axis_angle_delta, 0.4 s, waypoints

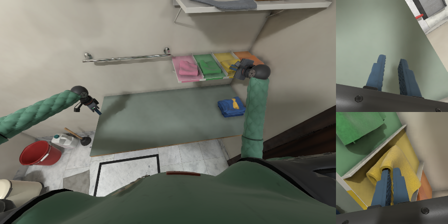R 736 -540 1167, 91 1 -41, 39 -28 88, 6. L 700 440 900, 0 -5 -100, 77 64 -3, 22. Base. Head -9 54. Camera 133 -9 1603, 57 -9 -82, -15 -99 0

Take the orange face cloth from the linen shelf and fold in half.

right position: -1.2 0.0 0.5; rotation: -0.68 -0.67 0.31 0.1; gripper: 1.8
left position: 0.0 0.0 0.0
base: 0.0 0.0 0.0
head: -0.1 -0.1
